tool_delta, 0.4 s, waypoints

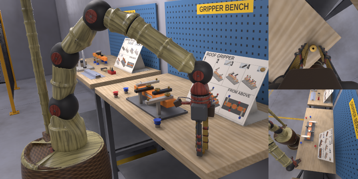R 200 495 852, 0 100 0, -38 0 -93, 42. Base. Camera 521, -2 29 96, 100 8 0

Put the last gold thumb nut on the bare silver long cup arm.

R500500502500500500472 B500500500
